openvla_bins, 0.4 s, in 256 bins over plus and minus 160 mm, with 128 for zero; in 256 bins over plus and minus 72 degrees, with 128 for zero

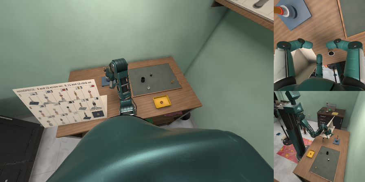R -153 -59 665, -8 47 88, 71 64 -28, 41, tips 0 -29 136, 25 14 136, -25 14 137. Base. Camera 1493, 0 -52 -86

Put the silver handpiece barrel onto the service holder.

149 182 125 124 137 132 70 128 128 128 128 128 128 128 128 128 128 128 128
